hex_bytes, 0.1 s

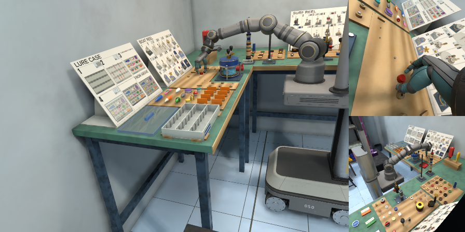R 119 397 1477, 0 100 0, -89 0 -45, 23, tips 13 15 105, 13 63 105, 5 37 62. Base. Camera 1223, -5 42 91, 99 11 0

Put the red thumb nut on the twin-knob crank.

800801810800800800BEE80080080080080C807800800800800800800
